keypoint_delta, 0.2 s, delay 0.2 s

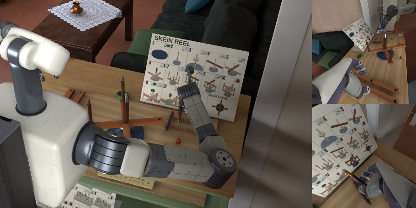R 163 1093 1315, -49 71 51, 87 42 26, 9, tips 15 34 124, 24 57 125, 6 57 125, -10 42 56, -22 41 51. L -359 997 1344, 16 94 -31, -88 0 -47, 35, tips 15 -22 124, 24 -72 125, 6 -72 126, -10 -40 66, -21 -39 60. Base. Camera 1928, 4 64 77, 100 -6 0

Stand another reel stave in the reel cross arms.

R495499471495454540479444542t502516494i499493497m499492496r500500500l500501500 L500500500496500498504500502t500500500i500500500m500500500r500500499l500500500 B500500500
